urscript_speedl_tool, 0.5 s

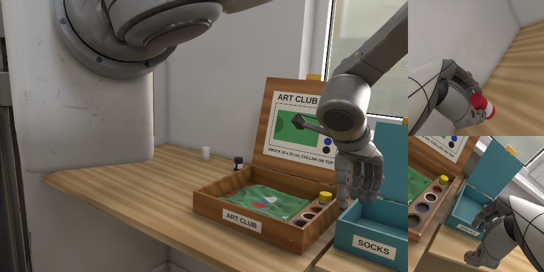R 306 294 665, 0 100 0, 75 0 66, 49, tips 13 18 134, 25 84 135, 7 83 135, -11 84 131. L -397 357 1202, -7 97 23, 24 24 -94, 28, tips 15 -28 134, 25 -72 135, 6 -73 135, -11 -67 132. Base. Camera 471, 1 25 97, 100 -2 0

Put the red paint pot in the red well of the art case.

speedl(in_tool([0.000, 0.000, 0.000, 0.00, 0.00, 0.00]), a=5) # right
rq_move(134) # right
set_thumb([0.000, 0.000, 0.000]) # right
set_index([0.000, 0.000, 0.000]) # right
set_middle([0.000, 0.000, 0.000]) # right
set_ring([0.000, 0.000, 0.000]) # right
speedl(in_tool([0.191, 0.029, -0.046, 0.01, 0.15, 0.59]), a=5) # left
rq_move(222) # left
set_thumb([0.000, 0.000, 0.000]) # left
set_index([0.000, 0.000, 0.000]) # left
set_middle([-0.001, 0.002, 0.000]) # left
set_ring([0.000, 0.000, 0.000]) # left
set_base([0.000, 0.000, 0.000])
